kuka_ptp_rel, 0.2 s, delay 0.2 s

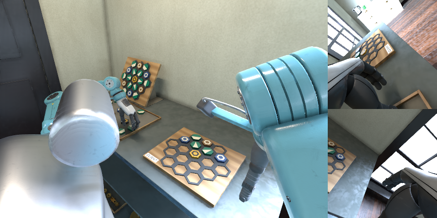R joints 155 59 -64 107 99 -116 50, 481 -297 296, 0 0 -100, 100 0 0, 96, tips 15 -12 123, 21 106 124, 4 106 125. L joints 108 88 -60 119 121 -78 -34, 477 323 70, 1 0 -100, -38 92 0, 46, tips 15 -16 125, 21 -77 126, 5 -77 126. Torso joints 28. Base. Camera 199 -374 550, 51 73 -46, 83 -56 3

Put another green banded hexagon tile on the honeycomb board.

L: PTP_REL {A1 -0.80, A2 2.40, A3 -0.58, A4 -0.92, A5 1.80, A6 -1.30, A7 -5.12}
L: GRIP(46.1)
